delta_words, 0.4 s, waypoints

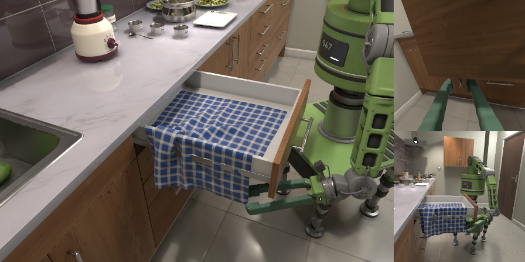R 146 790 656, -94 31 10, 10 -1 100, 47. Camera 1440, -2 61 79, 100 4 0

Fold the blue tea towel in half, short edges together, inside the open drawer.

R left 19 down 6 away 2 tipaway 0 close 1
